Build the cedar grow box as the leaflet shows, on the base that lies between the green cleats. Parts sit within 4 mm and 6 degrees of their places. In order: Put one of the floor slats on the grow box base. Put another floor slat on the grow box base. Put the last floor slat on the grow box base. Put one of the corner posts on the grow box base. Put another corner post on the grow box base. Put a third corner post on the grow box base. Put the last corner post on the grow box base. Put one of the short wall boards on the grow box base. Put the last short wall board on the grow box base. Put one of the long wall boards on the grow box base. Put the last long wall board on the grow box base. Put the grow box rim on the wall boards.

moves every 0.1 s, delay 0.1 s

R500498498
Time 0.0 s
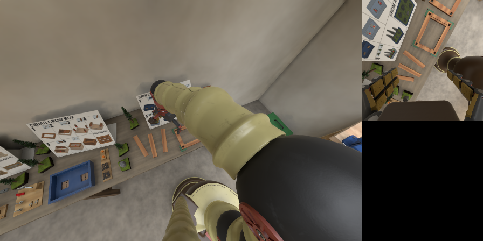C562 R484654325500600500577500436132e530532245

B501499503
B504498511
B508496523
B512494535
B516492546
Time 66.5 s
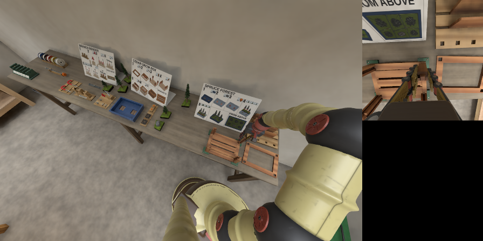C562 R613707324500600500592500460025e580555268

R500503499
R500504499
R500504499
R500503499
R500503499
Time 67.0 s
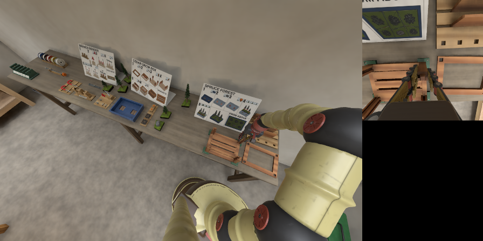C562 R613710324500600500592500460025e581556270

R500503498
hold
hold
R500498499
hold
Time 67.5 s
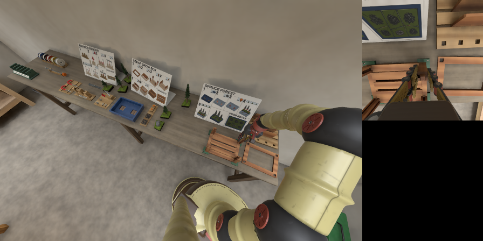C562 R613711324500600500592500460025e581557270

hold
hold
R500499498500500500517
hold
hold
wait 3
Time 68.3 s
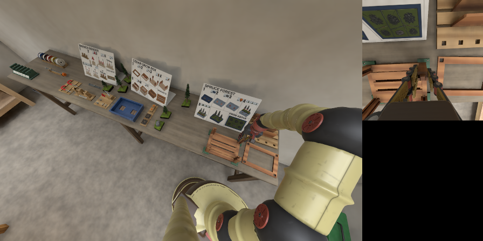C562 R613711324500600500592500460030e581557270

R500498499
hold
R500496499
R500491498
R500483498500501499500
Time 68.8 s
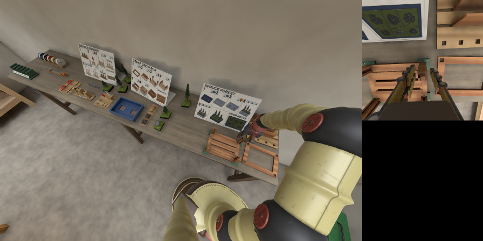C562 R613710324500600500592500460042e581556269

R503471499500504499500
R510464501500509500484
R521464504500517501500
R531471509500526501500
R540479513500533500500
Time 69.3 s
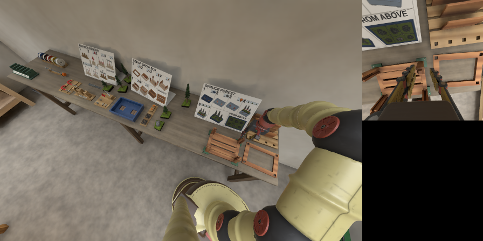C562 R619695326501600500583500444041e581550264

R545486513500537500500
R546492512500539500500
R546497512500539499500
R546502511500539499500
R546507512501539499500
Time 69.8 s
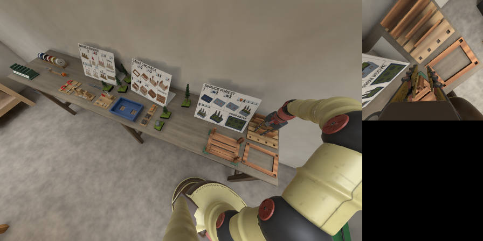C562 R642691333500600499530499405026e592557269

R543513511501538499500
R539517511501535499500
R532521508500529499500
R524525505501522499500
R515527503501514499500
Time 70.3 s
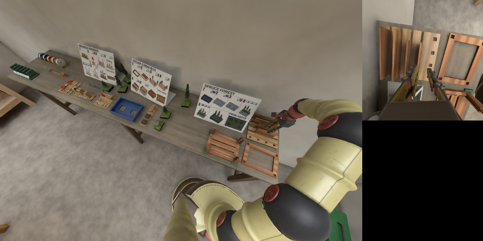C562 R662700339499600499470499405026e605571275

R508526502501507499500
R502523501
R499517500
R499510500
R500504499
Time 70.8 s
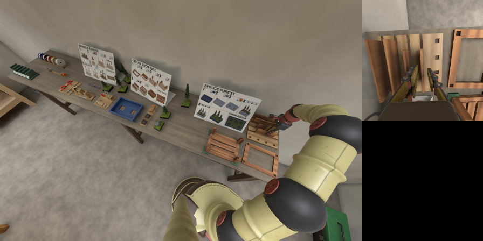C562 R665712340500600500460499408026e608578278

hold
hold
hold
R499498499500500500474
hold
hold
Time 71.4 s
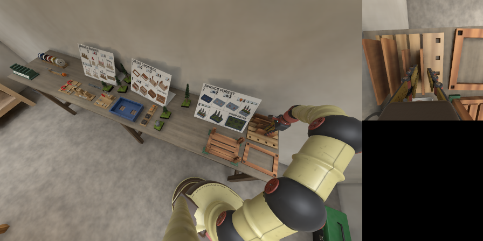C562 R665713340500600500461500408026e608578278

hold
hold
hold
hold
hold
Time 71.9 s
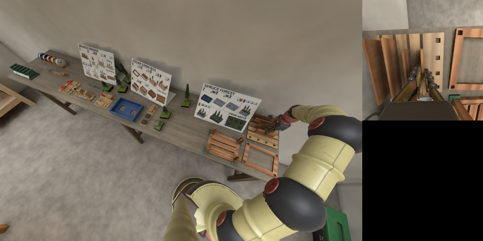C562 R665713340500600500461500408007e608578278

R499495499
R498485498
R491472497500496500500
R476462495500489500500
R461457494500482500500
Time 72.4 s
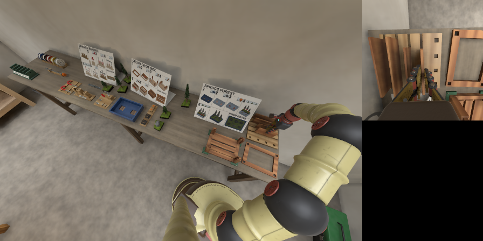C562 R658702339501600500470501405007e603571275

R450455493500477500500
R445457492499475501500
R442462493499474501500
R441467493499474501500
R440470491499473501500
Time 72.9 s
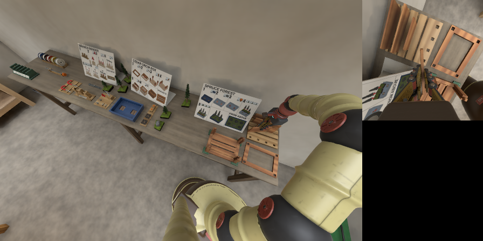C562 R633684336502600501510501401007e584551266

R438473490499473501500
R435477490499474501500
R434483491499474502500
R434491492499474502500
R434498492499474501500
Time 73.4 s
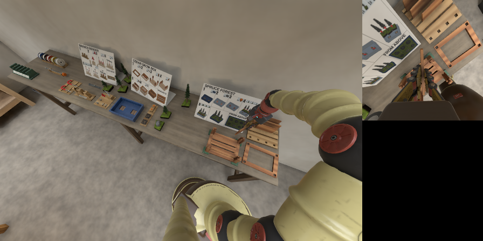C562 R600674332501600500554500416007e566541255

R434503491499474501500
R434507491500473501500
R435511491500474502500
R441515491500477502500
R453518493500481501500
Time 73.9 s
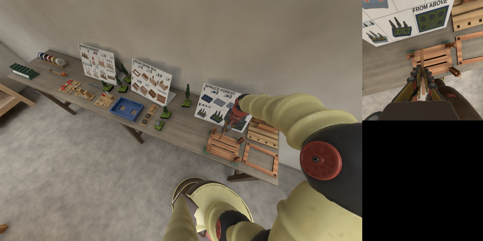C562 R567679329502600500585499448007e554538252

R468520494500486501500
R483520496
R494516497500497501500
R499509499500499501500
R500503498
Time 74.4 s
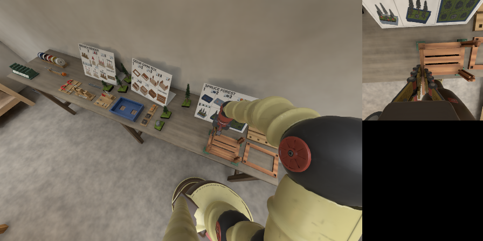C562 R558688327501600500592499460007e552541256

R500500498
hold
hold
hold
R500499498
R501500497
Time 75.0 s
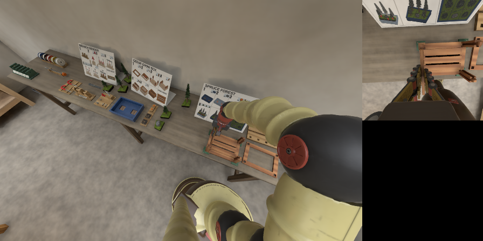C562 R558688327500600500592500460007e552541256

R501501497500499500500
R500502498
R500502498
R500502498
R500502498
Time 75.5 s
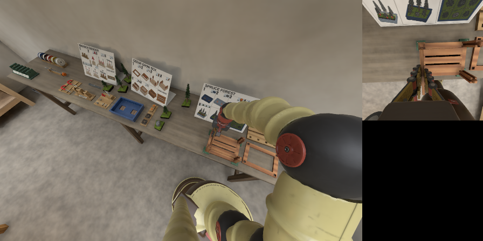C562 R558690327500600500592500461007e552542257

R500502498
R500501498
hold
hold
hold
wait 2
